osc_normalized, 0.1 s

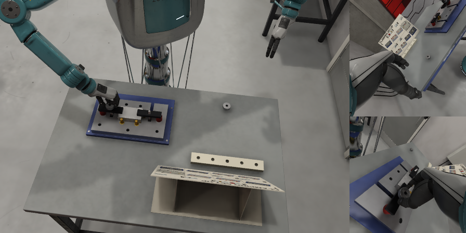R 263 -334 112, 0 0 -100, 48 88 0, 21, tips 16 21 125, 15 70 126, 6 45 69. L 374 369 259, 1 1 -100, -63 77 0, 83, tips 15 2 125, 21 -95 126, 4 -96 125. Base. Camera 1033 -456 1180, -47 27 -84, 44 90 4

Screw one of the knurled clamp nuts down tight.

[0.000, 0.000, -0.003, 0.000, 0.000, 0.000, 0.46, -0.034, 0.005, 0.000, 0.031, 0.001, 0.001, 0.000, 0.000, 0.000, 0.000, 0.000, 0.000, 0.000, 0.000, 0.000, -0.72, 0.000, 0.000, 0.000, 0.000, 0.000, 0.000, 0.000, 0.000, 0.000, 0.000, 0.000, 0.000]
